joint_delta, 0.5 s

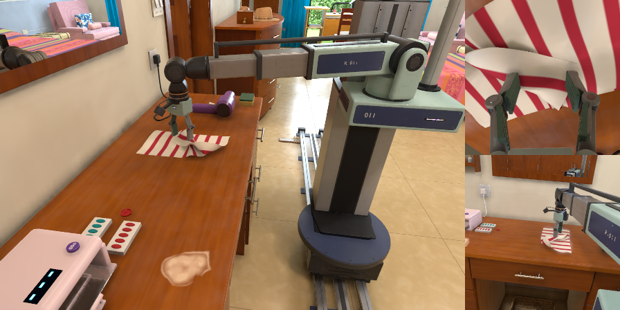R joints 75 88 139 132 0 -88 -54, 237 -705 38, 0 0 -100, -36 -93 0, 58. Torso joints 587. Base. Camera 1110 -388 505, -85 -13 -52, -16 99 1

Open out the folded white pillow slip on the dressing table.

R500484500500499516503500 B500500500
